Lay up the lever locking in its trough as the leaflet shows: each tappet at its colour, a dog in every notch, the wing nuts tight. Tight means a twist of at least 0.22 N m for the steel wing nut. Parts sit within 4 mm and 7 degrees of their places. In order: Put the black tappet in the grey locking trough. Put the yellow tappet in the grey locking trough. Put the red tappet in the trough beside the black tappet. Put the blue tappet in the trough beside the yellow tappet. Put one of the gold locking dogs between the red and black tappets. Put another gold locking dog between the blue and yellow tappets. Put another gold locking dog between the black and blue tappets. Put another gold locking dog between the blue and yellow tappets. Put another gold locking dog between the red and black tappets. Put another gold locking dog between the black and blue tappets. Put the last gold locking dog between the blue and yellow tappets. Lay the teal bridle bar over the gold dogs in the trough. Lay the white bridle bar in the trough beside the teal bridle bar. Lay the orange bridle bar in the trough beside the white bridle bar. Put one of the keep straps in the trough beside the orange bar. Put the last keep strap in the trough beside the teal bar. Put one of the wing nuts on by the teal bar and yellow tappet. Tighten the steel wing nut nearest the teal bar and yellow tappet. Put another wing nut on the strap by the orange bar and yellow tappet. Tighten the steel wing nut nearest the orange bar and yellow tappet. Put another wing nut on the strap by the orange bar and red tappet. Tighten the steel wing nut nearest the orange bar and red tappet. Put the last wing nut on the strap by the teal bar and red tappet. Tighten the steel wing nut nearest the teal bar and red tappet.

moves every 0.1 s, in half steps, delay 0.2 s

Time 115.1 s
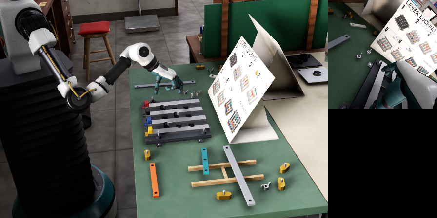C531 R494699623500600500600500509095t515492624i523602626m506601626r490540581l479539581e406683583

Rr500500498l501500498
Rr500500499l501500498 B501499503
Rr500500499l501500498 B503497511
Rl500500498 B506494523
Rl500500499 B509490536
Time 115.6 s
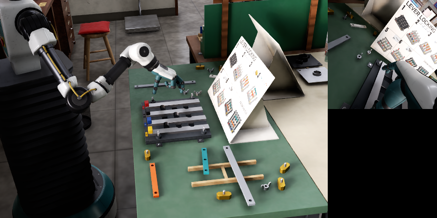C531 R494699625500600500599500510096t515488623i524606624m506606625r490540567l479539561e407683584

B513487549
Rl500501499 B516485559
B518483568
B520481574
B522480579
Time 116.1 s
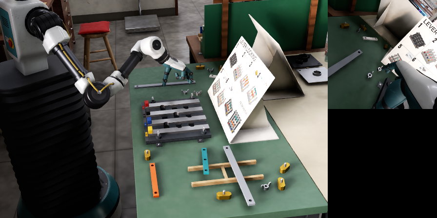C531 R507699650500600500596500528096t515488623i524606624m506606625r490540566l479539560e428683595

B522479581
B522479582
B522480580
B521481576
B519482570
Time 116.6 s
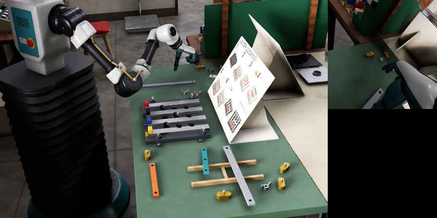C531 R517699691500600500586500551096t515488623i524606624m506606625r490540566l479539560e452684614

B516484561
B513487551
B510490540
B507493528
B504496515
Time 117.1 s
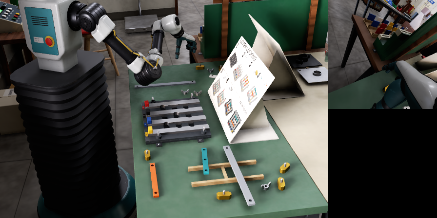C531 R516699727500600500572500569096t515488623i524606624m506606625r490540566l479539560e471684640

hold
hold
R500496496500502500500t500502501i500499501m500499500 B500500500
R512498481500516500500t500517501i500488501m500488500
R530502464500532500500t500516501
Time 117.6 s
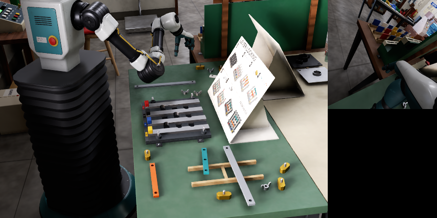C531 R515699733500600500570500572096t515488623i524606624m506606625r490540566l479539560e475683646

R546504441500550500500t500513501i500489500m500488500
R556504426500562500500i500490499m500488500
R562504415499570498500t500506499i500489500m500488500
R565504416499572498500t500500498i500488500m500488500
R563504417499570498500t500505499i500487500m500488500
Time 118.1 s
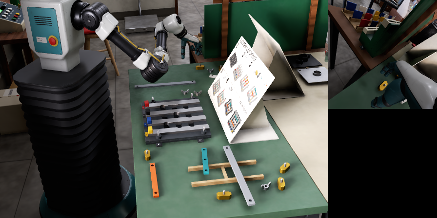C531 R525700721499600500590500543069t515505626i524589625m506589625r490540566l479539560e479679638

R566504418500570500500t500509500i500489500m500489500
R565504416500572500500i500495500m500495500
R566502418500572500500t500510500i500497500m500496500
R563504417499570498500t500502499i500497499m500497499
R564504414499570498500t501516497i499490498m500490497r500501498l500500498
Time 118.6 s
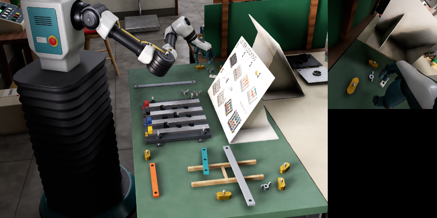C531 R541702701500600501599500485044t515515625i524573625m506574625r490540566l479539560e487667629

R564506414499572498500t500504499i500498500m500498499r500500499l500499500
R561504418498568501500t501518496i499493499m500493498r500500498l500500498
R548504435498554501500t500496501i500505501m500505502r500500501l500500501
R532500456499538498500
R515500478499520498500
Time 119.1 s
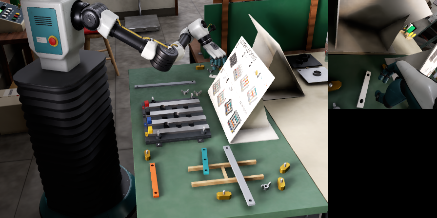C531 R557704681500600500575500434022t515529622i523566624m506566623r490540565l479539558e491662630

R506498490499510498500
R500496496
hold
R497496499
hold
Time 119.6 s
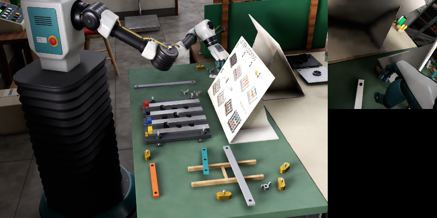C531 R560705677501600500565500424035t515522624i523571625m506572625r490540566l478539559e491663633

hold
R516500495499506503500
R532506491497512506500
R539510484496518509500
R535510480493520508500
R527508475494522506500
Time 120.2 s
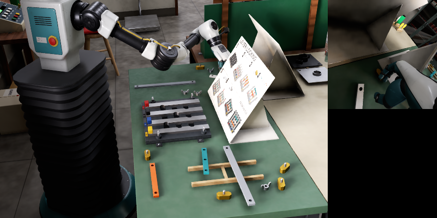C531 R564706676498600499561501421035t515522624i523572625m506572625r490540566l478539559e490665638

R517506474494522506500
R512502472496518505500
R509500472496516505500
R507504473497514502500
R505508476497512502500
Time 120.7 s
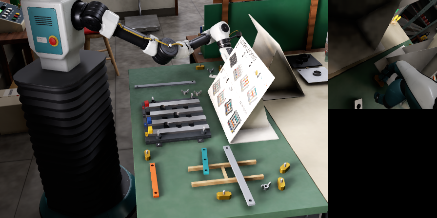C531 R570708670491600496547501412035t515522624i523572625m506572625r490540566l478539559e491665653

R503510482
R501512486
R498516489500500500500
R496520493
R496516498
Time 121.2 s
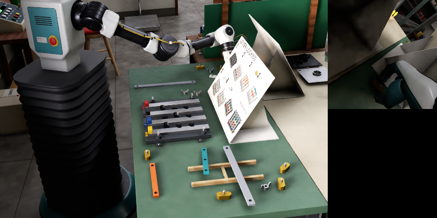C531 R572712665489599495541500409035t515522624i523572625m506572625r490540566l478539559e491663658

R496510498
hold
hold
hold
hold
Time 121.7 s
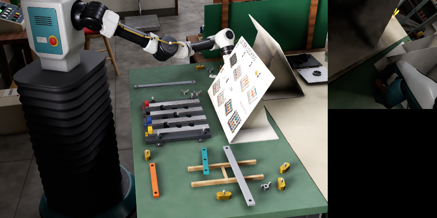C531 R572715665489599495541500409035t515522624i523572625m506572625r490540566l478539559e491663659

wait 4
Rt500505500i500496500m500495500
hold
Rt500505500i500496500m500495500
Rt500504500i500496500m500495500
Rt500503500i500496500m500495500
Rt500503500i500496500m500495500
Rt500504500i500496500m500495500
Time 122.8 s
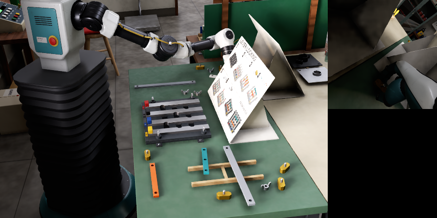C531 R572715665489599495541500409025t515527624i523567625m506566625r490540566l478539559e491663659

Ri500496500m500495500
Rt499500500i501500500m500499499
Rt500506498i500497499m500497498r500500499l500500499
R495496499t501513496i499495498m500495497r500500497l501500497
Rt502517495i498492498m500492497
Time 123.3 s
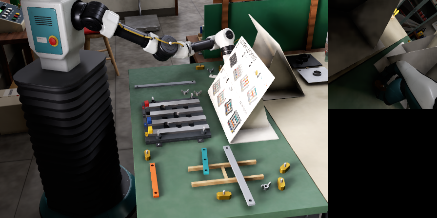C531 R572715665489599495541500409018t515529624i524563625m506561625r490540566l478539559e491663659

Rr500500497
Ri499492498m500491497r500500497l501500498
Rt501516495l500500498
Rr500500497l500500498
Rr500500497l500500498
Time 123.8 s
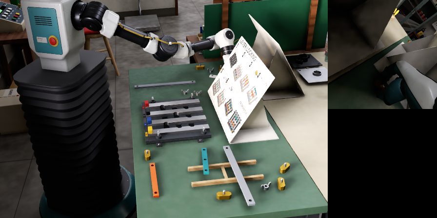C531 R572715665489599495541500409015t516531624i523562625m506560625r490540562l479539556e491664659

R496494498
R495490499m499492496r500501497l500501498
R494486501
R492480509
R489478520501496497500r499501499l500501499
R482476536504488495500
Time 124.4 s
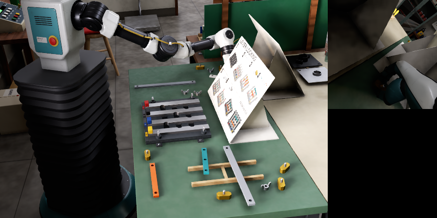C531 R572714665489599495541500409015t516531624i524562625m506560625r491541557l479540552e491664658

R474474543505482493500
R462466545507476492500r500501499l500501499
R452462544507470492500
R440466549504462495500
R435476556500454500500
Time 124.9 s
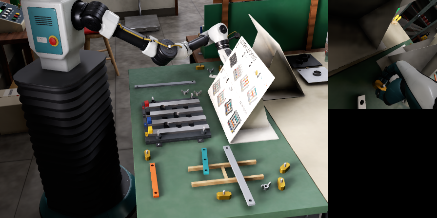C531 R567709675495600497553500415015t515531624i524562625m506560625r490542556l478542551e489667648

R428484563498444504500
R420486565494438506500
R410486564494432506500
R405486560494432506500
R404486554493434504500
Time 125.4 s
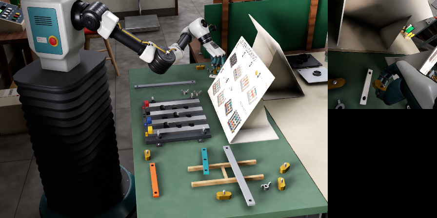C531 R552704687496600494580500441015t515531624i524562625m506560625r490542556l478542551e487670639

R401486553492434502500
R400486551494434501500
R398486552494432501500
R397486550494432501500
R396486552493432500500
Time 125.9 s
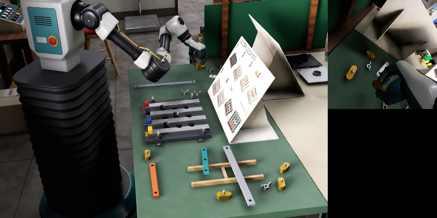C531 R529702700500599487600499492015t516531624i524562625m506560625r490542556l478542551e480677635

R396486549492434498500
R396488549494434497500
R396486549494434497500
R396486549494434497500
R420488537495448496500
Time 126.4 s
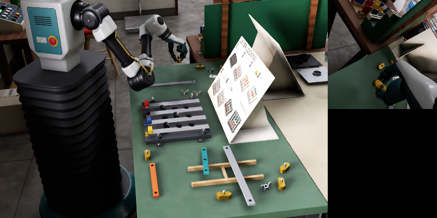C531 R505699712509598483588500547015t516531624i524562625m506560625r490542556l478542551e461693642

R457492518
R488496503500492500500
hold
hold
R498496501 B500500499
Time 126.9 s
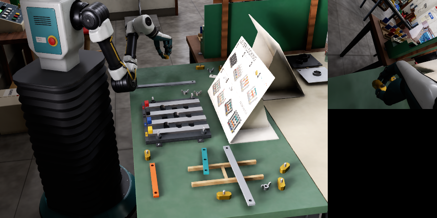C531 R490697719517597485568500574015t516531624i524562625m506560625r490542556l478542551e444700651

B498500493
B496500482
B493500468
B490501456
B487501445
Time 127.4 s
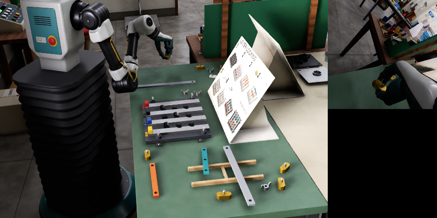C531 R492697716517597484569500572015t516531624i524562625m506560625r490542556l478542551e443700649

B485501436
B483501429
B482501423
B482502419
B482502419
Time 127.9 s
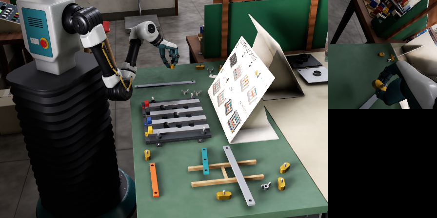C531 R498697686513597481582500557015t516531624i524562625m506560625r490542556l478542551e437700630

B481502419
B482501422
B483501428
B485501436
B487501444
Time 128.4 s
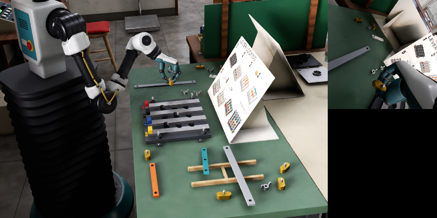C531 R496697642507597479595500531015t516531624i524562625m506560625r490542556l478542551e422700606

B490501455
B493500467
B496500480
R501498503497500501500
Rt502516495i499492497m500493497r500501500
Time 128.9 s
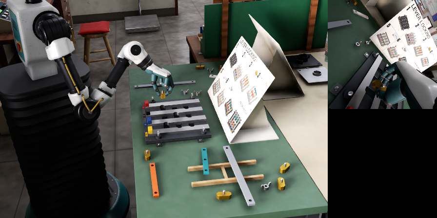C531 R488697614503597478599500513015t516531624i524562625m506560625r490542556l478542551e409700593

hold
hold
hold
R496516499
R494536498
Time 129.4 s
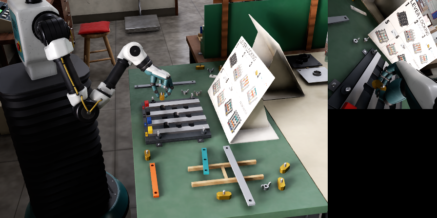C531 R488697612502597477599500512015t516531624i524562625m507560625r490543556l478542551e408700592

R492546497501502498500
R494536500
R496522501
R497510501
hold
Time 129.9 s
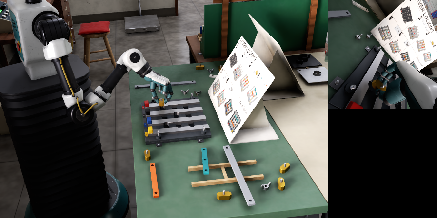C531 R487705612503597477599500511015t516531624i524562625m507560625r490543556l478542551e402701590

hold
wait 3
R500498500
R502498501
hold
hold
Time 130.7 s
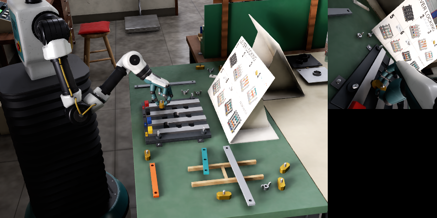C531 R487707612503597477599499511015t516531624i524562625m507560625r490543556l478542551e401701589

hold
R497496501500498500500
R499496502496490499500
R501498503494482498500
R503502503494484498500
R501506503
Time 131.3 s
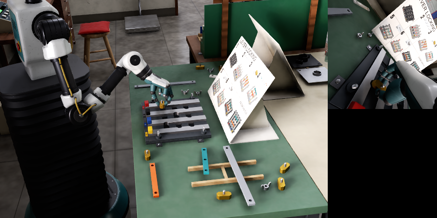C531 R487707612504597476599499513015t516531624i524562625m507560625r490543556l478542551e401701588

R499508502
R497506501
R498502506
R497500508
R499500508502500501500
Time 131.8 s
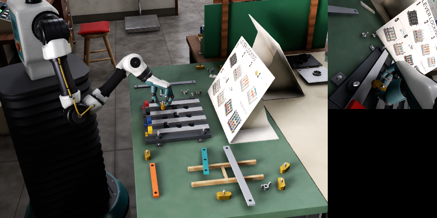C531 R488709612506596474598499520015t516531624i524562625m507560625r490543556l478542551e400701587

R499502504504500501500
R500504500508500501500
R499504497510500501500
R499504497510500501500
R499506497510500501500
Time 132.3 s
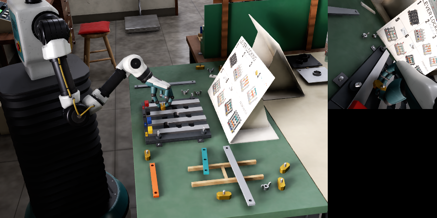C531 R488710612506597477598499520015t515531624i524561625m507560625r490543556l478542551e400701586

R499506497510500501500
R498504499508500501500
R497506501t503517495i499494498m499492497
R499508502
R499508502
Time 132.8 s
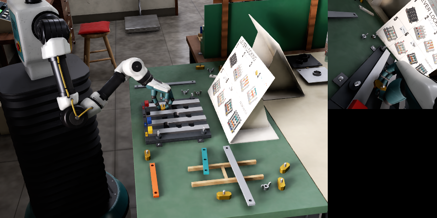C531 R488711612505599485598498520015t516531624i524561625m507560625r490543556l478542551e400697575

R499498502500500500500
hold
hold
hold
hold
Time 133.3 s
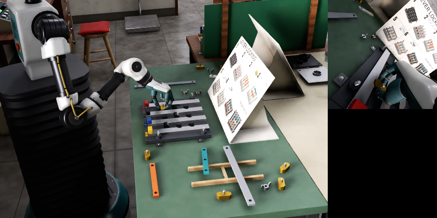C531 R488711611505599486598498520015t516531624i524562625m506560626r490543556l478542551e400697574

hold
R499498502t502514496i499494498m499493497
Rt501506499i500497500m500497499
R499496502t500499500i500501500m500501500
R499494502t500497500i500503500m500503500
R499490502t500496500i500505500m500505500
R499486502t500495500i500507500m500509500r500498503l500499503
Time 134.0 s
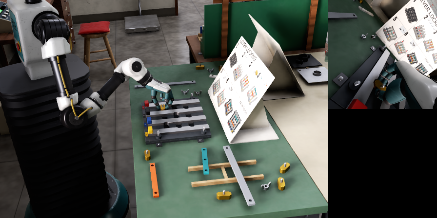C531 R488711611505599486598498520018t516529624i524563625m506561626r490543556l478542551e400697574

R499478502t499497500i500504500m500507500r500497504
R501470503501500503500m500504500r500498506l501498506
R511450512515500505500l500499503
R519436519526500509500r500500502l500500503
R516446516525500509500r500500502l500500502
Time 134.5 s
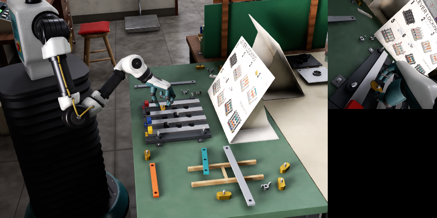C531 R488707612504599487598498520029t515525624i524569625m506570626r490540561l478540555e403696574

Rr500500502
R498494506
Rr500500502l501500501
Rr500500502
hold
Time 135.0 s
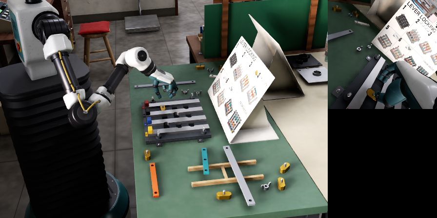C531 R490699614500600500598500520030t515525624i524569625m506570626r490540564l478540558e413686560

Rl500499501
R501498503
R501498504
hold
hold
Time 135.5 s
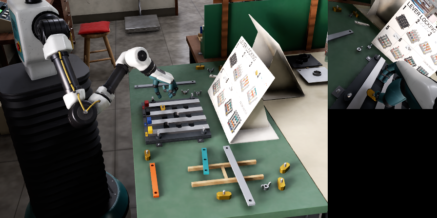C531 R491699614500600500598500520030t515525624i524569625m506570626r490540566l479539559e413686560

hold
B502500503
B507498515
B516496533
R505500504500500500500 B525495549
B531494560
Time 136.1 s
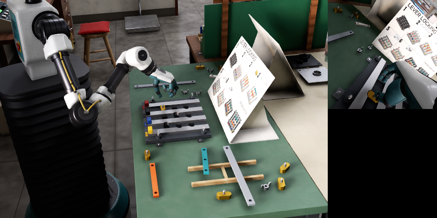C531 R491699617500600500598500521030t515525624i524569625m506570626r490540566l479539559e416687562

B533494563
B529495558
B523496545
R490494501 B513497527
hold
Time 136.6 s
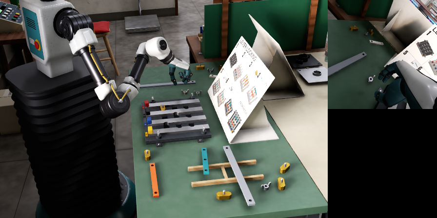C531 R510700651500600500591500542030t515525624i524569625m506570626r490540566l479539559e447687583

hold
hold
hold
hold
hold
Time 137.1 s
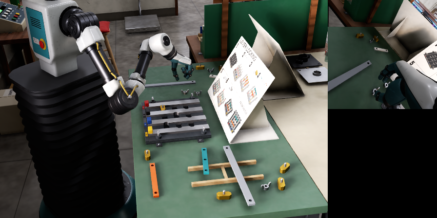C531 R510699656500600500590500544030t515525624i524569625m506570626r490540566l479539559e449687584

hold
hold
hold
R510500531500484500500
R524502564500468500500
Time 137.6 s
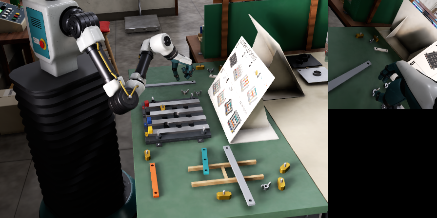C531 R511699656500600500590500544030t515525624i524569625m506570626r490540566l479539559e450687584

R539504603500448500500
R547506623500438500500
R552506634500432500500
R552506634501430498500
R551504631501430498500
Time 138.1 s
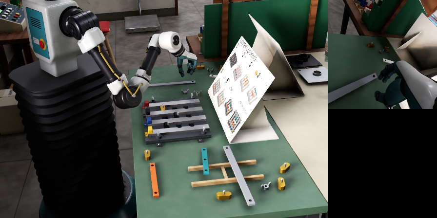C531 R517701672500600500573500568030t515525624i524569625m506570626r490540566l479539559e452693606

R551504628501430498500
R545504615501438498500
R538504601501446498500
R534504588501454498500
R530502573501462498500
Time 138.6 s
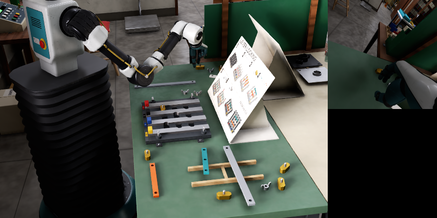C531 R530703703499600499524501597030t515525624i524569625m506570626r490540566l479539559e464683640

R521502555501470498500
R510500531501482498500
R504498512501492498500
hold
hold
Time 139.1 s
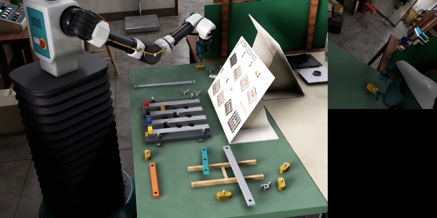C531 R537704720500600500494500600030t515525624i524569625m506570626r490540566l479539559e473666658

hold
hold
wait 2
R496494499
R494494498
hold
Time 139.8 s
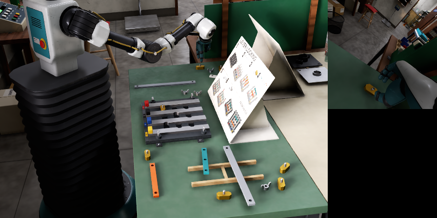C531 R537704720500600500493500600030t515525624i524569625m506570626r490540566l479539559e473666657

hold
hold
R498508499
R498520496
R496534495
R496540495
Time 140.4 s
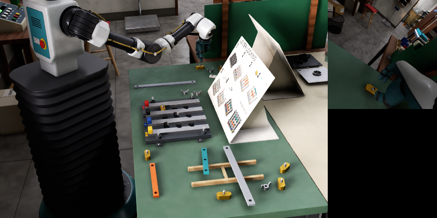C531 R537704720500600500493500600030t515525624i524569625m506570626r490540566l479539559e473666657

R496536495
R497526498
R498512499
R497504501
hold
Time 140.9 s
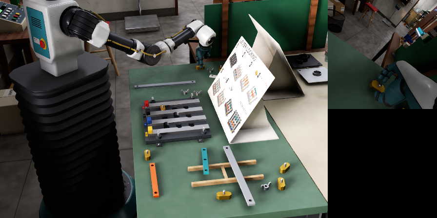C531 R536713719500600500494500600030t515525624i524569625m506570626r490540566l479539559e472668656

R496498499
hold
hold
hold
Rt500505500i500496500m500494499
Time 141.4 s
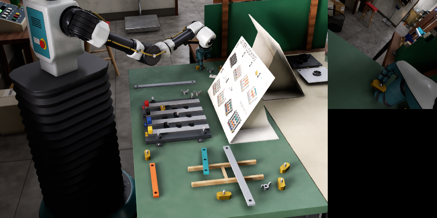C531 R536715719500600500493500600030t515525624i524569625m506570626r490540566l479539559e472668656

hold
Rm500494500
Rt500504500i500496500m500495500
Rt500504500i500496500m500496500
Rt500499500m500495500
Ri500496501m500500499
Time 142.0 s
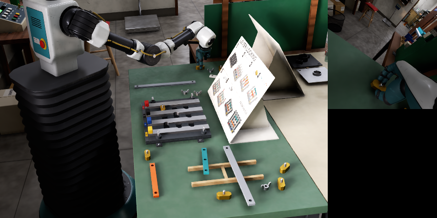C531 R536715719500600500493500600020t515529624i524565625m506563625r490540566l479539559e472668656

Rt500507498i499499499m500497498
Rt501516496i499497499m500496498r500500497l501500498
Rt501521494i499495497m500492497
Rt501518495i499493498l501500497
R497494501t501516495i499492497m499491496r500500497l501500497
